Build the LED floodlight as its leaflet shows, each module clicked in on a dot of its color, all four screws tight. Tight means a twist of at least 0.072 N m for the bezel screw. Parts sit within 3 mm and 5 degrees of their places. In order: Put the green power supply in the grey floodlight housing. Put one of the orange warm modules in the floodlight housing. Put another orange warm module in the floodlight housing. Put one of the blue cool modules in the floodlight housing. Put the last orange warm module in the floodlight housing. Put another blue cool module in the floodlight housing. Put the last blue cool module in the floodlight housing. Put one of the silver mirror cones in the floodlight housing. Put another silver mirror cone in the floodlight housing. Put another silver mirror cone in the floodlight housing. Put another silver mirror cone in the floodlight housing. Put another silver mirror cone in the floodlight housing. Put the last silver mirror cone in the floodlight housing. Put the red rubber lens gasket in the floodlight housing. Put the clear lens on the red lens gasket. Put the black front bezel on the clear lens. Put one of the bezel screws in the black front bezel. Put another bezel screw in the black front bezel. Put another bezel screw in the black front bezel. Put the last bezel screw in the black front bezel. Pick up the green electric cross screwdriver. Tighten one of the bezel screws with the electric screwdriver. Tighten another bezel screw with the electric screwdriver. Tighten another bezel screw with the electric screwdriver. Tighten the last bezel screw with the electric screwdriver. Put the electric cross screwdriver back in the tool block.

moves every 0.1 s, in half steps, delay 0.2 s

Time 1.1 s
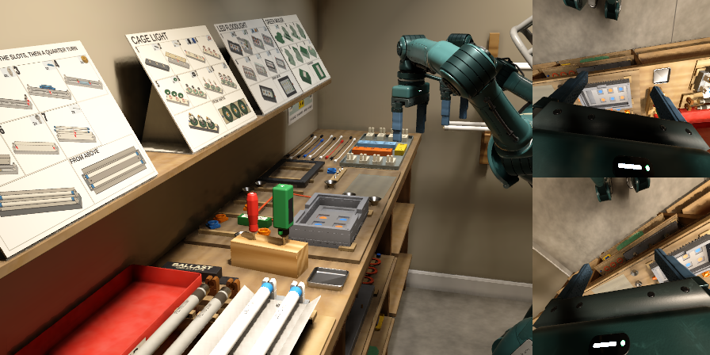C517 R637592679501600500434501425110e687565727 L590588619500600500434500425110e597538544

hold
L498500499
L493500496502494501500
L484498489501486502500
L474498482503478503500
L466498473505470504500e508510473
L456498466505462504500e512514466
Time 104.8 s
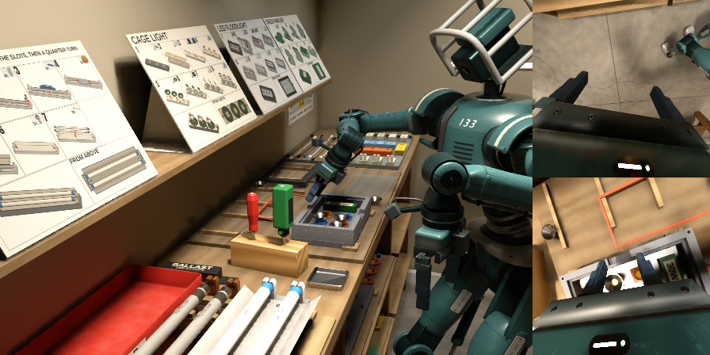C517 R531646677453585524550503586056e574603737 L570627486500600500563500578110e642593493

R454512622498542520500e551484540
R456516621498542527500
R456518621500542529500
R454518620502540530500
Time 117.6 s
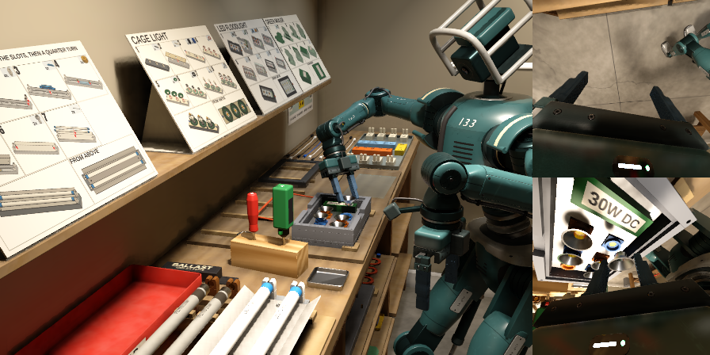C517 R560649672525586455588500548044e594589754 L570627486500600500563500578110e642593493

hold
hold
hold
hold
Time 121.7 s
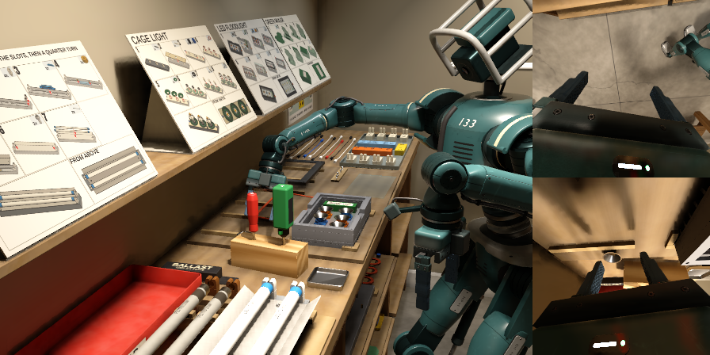C517 R491654651477587456595511472064e563591725 L570627486500600500563500578110e642593493

R477526485495506494500
hold
hold
R500500500
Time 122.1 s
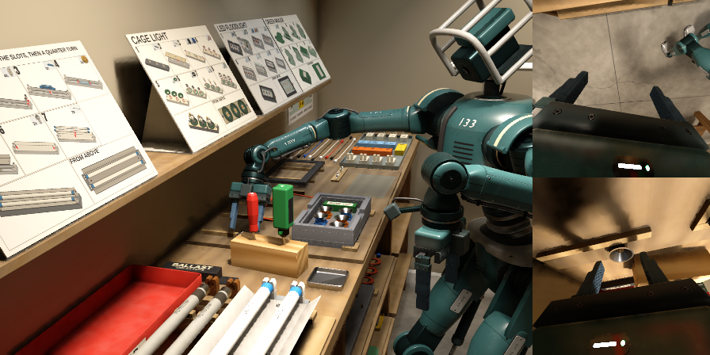C517 R483659645482586452594500466064e556598711 L570627486500600500563500578110e642593493

hold
hold
R501510498
R499518498
R499522498
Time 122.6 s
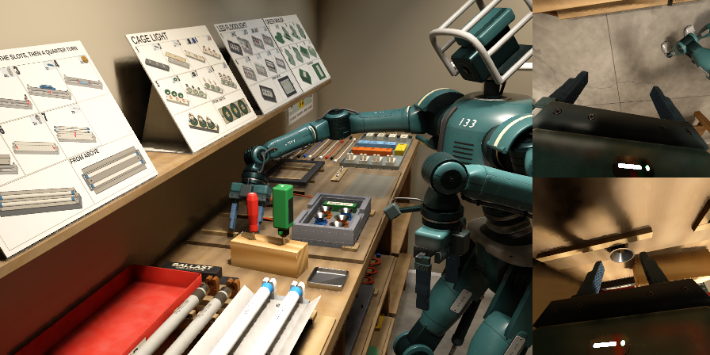C517 R483659645482586451594501466064e556598711 L570627486500600500563500578110e642593493

R501518496501500498460
R501512498501500498460
R500504500500500500460
R500500500500500500460
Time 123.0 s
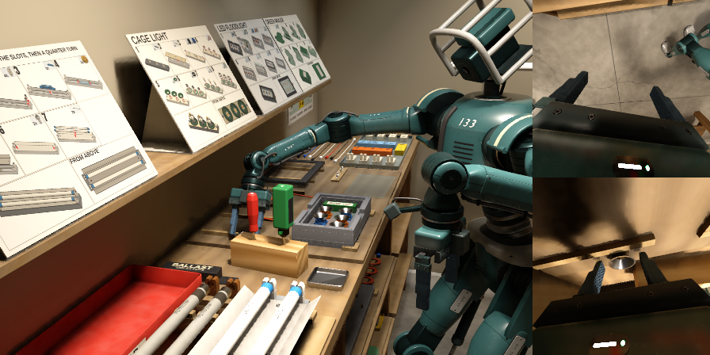C517 R483664644483586452594500466057e556600709 L570627486500600500563500578110e642593493

R500500500500500500460
R500500500500500500490
R500498500500500500490
R502486499501498502490
R512472493
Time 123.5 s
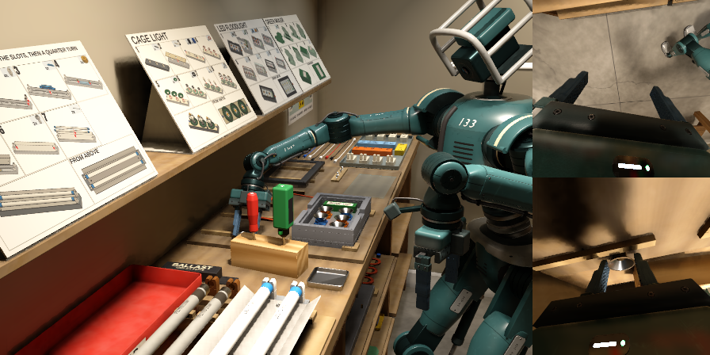C517 R483664644483586452594500466045e555600709 L570627486500600500563500578110e642593493

R537464482506492508500
R562464468510484515500
R583458460513478520500
R597454460513474519500
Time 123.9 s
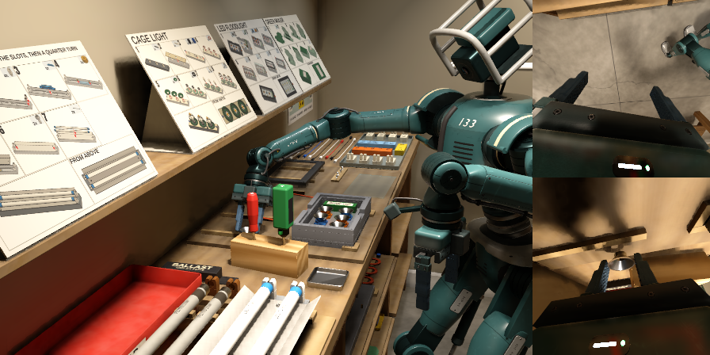C517 R486659643481586453595504469045e556596712 L570627486500600500563500578110e642593493

R609452476508470507500e520456537
R617458499502466492500e528470546
R616470530495460476500
R610486551492456464500
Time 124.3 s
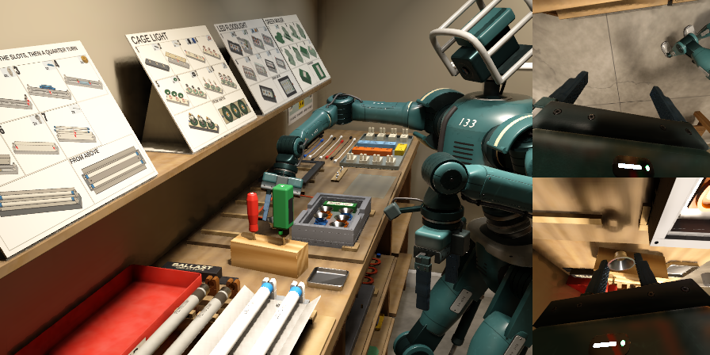C517 R507649636479588457598518488045e560586721 L570627486500600500563500578110e642593493

R583512550493452475500
R558540536494452492500
R534546520496466499500
R514536508498484499500
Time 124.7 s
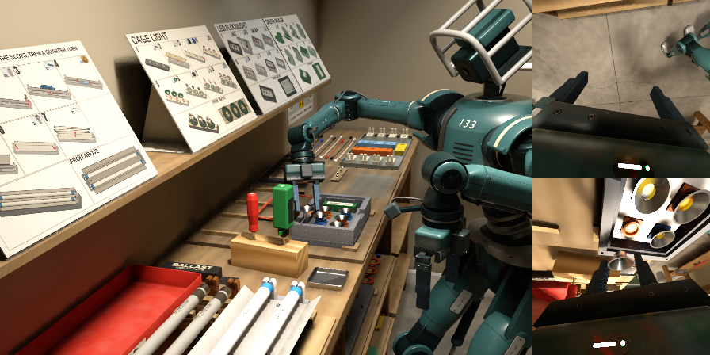C517 R529646644509587451598501519045e568588732 L570627486500600500563500578110e642593493

R503520503
hold
hold
hold
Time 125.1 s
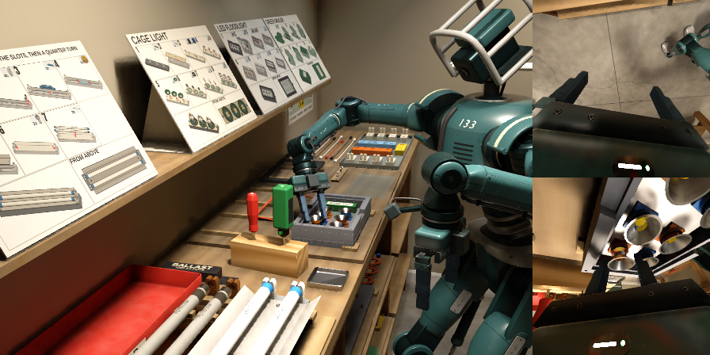C517 R534654647517586451594501534045e569592734 L570627486500600500563500578110e642593493

hold
R499504498
R499510496
R501512496
R501512498
R500512500
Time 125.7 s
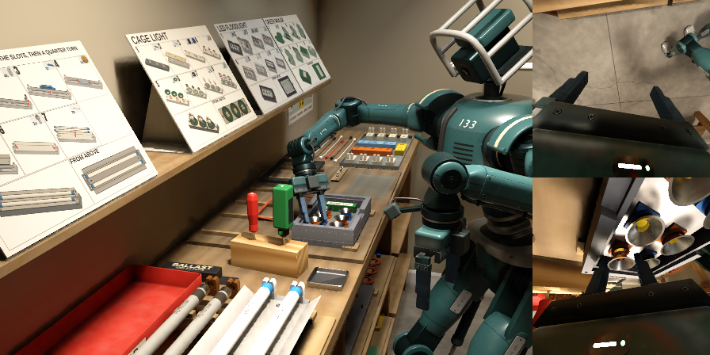C517 R534655647517586451594501534045e568593733 L570627486500600500563500578110e642593493

R500516500
hold
hold
hold
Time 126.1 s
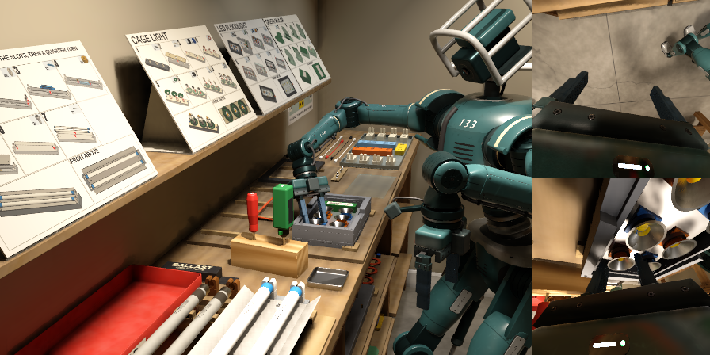C517 R534657647517586451594501534045e568594733 L571627486500600500563500578110e642593493

R500500500
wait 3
R500500500500500500514
R500500500500500500504
R500498500
R499492498
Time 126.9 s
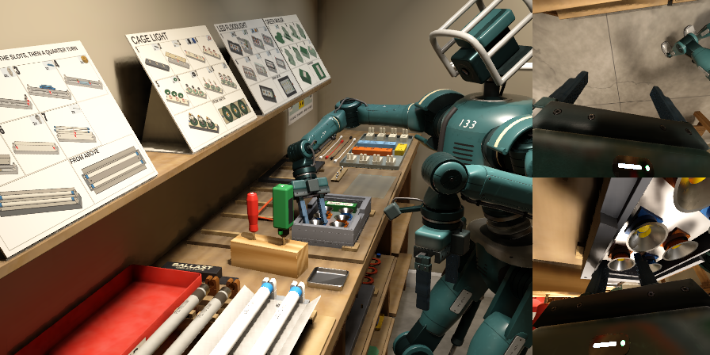C517 R534657647517586451594501534046e568594733 L570627486500600500563500578110e642593493

R499482498
R501472498
R502468507501494502500
R503470520502482507500
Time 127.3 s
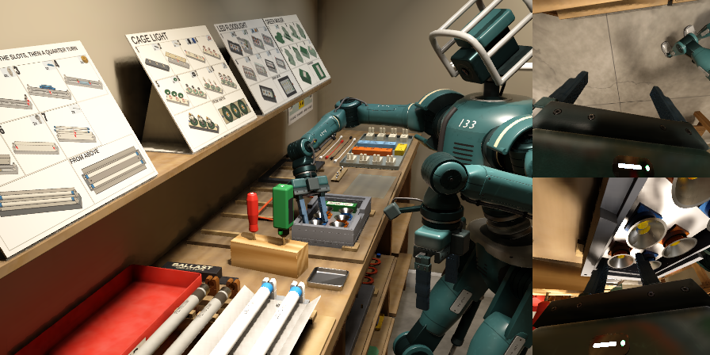C517 R534655647517586451594501534049e568593733 L570627486500600500563500578110e642593493

R504476537502468515500
R505486554502454521500
R505494566505442526475
R505498568504438528500
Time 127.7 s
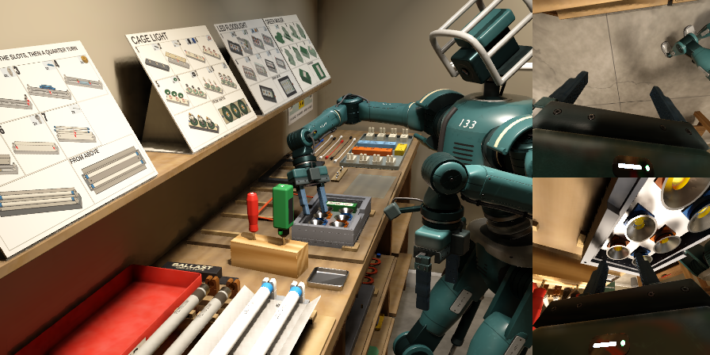C517 R534649651518587454589506546049e570591735 L570627486500600500563500578110e642593493

R505498568504438528500
R504496570504438530500
R502496570504440530500
R502496570506440529500
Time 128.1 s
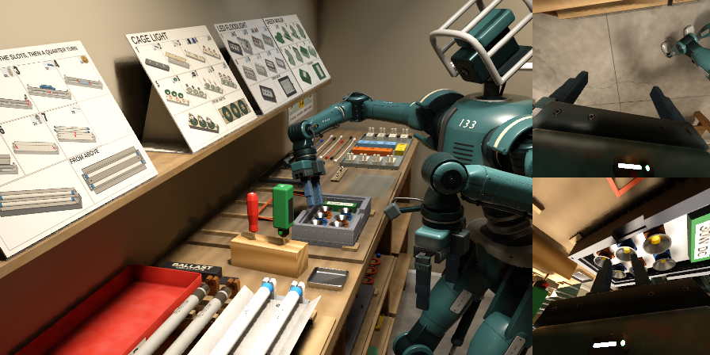C517 R535648666517592465557520580028e576590741 L570627486500600500563500578110e642593493

R503496568507438527500
R505496568506436523500
R505498568508434517500e530494517
R506498571510432515500e527494516
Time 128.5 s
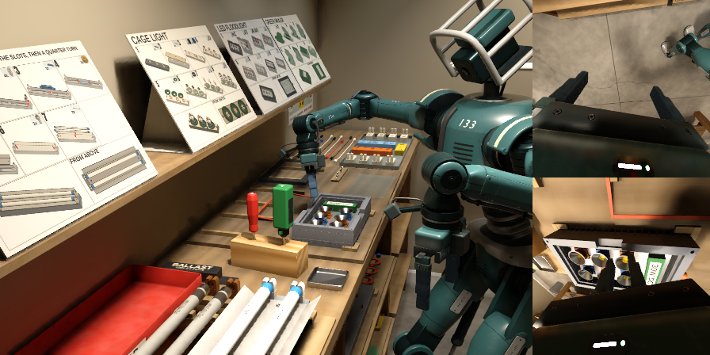C517 R536647681510596474509525596024e584590748 L570627486500600500563500578110e642593493

R505496568511434514500e527494514
R505498568511434512500
R504496570511432512500
R505496568509432513500
